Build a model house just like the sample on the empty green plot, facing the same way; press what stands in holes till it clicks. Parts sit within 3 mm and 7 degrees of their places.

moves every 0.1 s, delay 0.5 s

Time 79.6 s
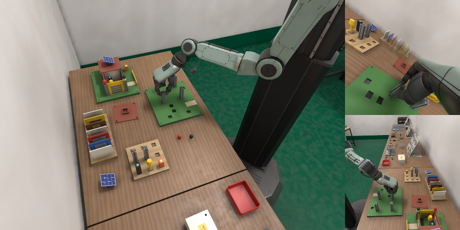C549 R490698456496600499404496473003t519541648i521572650m508554576r487551567e597636431

Ri500501500
hold
R501499500t500500499i500501500
Rt500499500
Rt500495500i499505500m500500501r500500501
Rt500494500i499506499m500499506r500498506
Ri499504500m500499505r500497508
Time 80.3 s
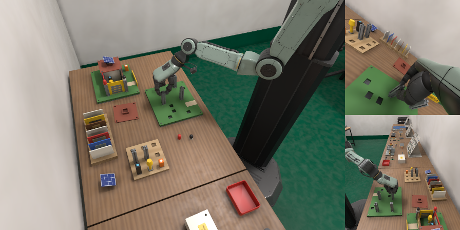C549 R490697456496600499404496473006t519539648i521574650m508554576r487551567e597636431

Rt500497500m500499509r500497508
R500495500r500499506
R500487500t500499501i500499500m500500506r500500504
R499478495
R498472486r500500501
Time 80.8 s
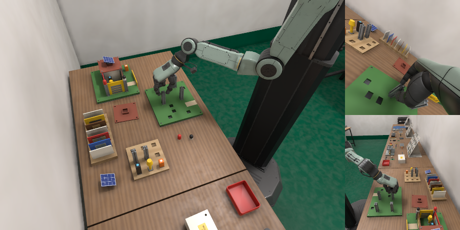C549 R490697456496600499404496473014t519534648i520581650m508553581r487549574e597636431

R496474479500503500500m499500501r500500501
R495484475500509499500
R494493472499513499500
R494497471499516500500
R495498472499518500500
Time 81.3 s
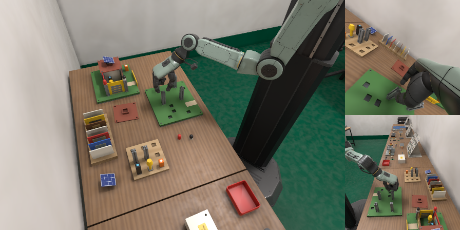C549 R490688453496600499404496473015t519532649i520580650m508552589r487548579e598636430

R495499473499518500500
R495500472500518500500
R494500472500518500500
R494500472499518500500
R494501472499518499500
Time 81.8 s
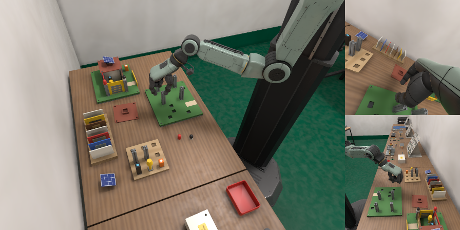C549 R487684438497600499400497498015t519532649i520580650m508552589r487548580e602637426

R495501472500518499500
R495501472500518500500
R494501472499517500500
R494501472499517499500
R494500472500518499500
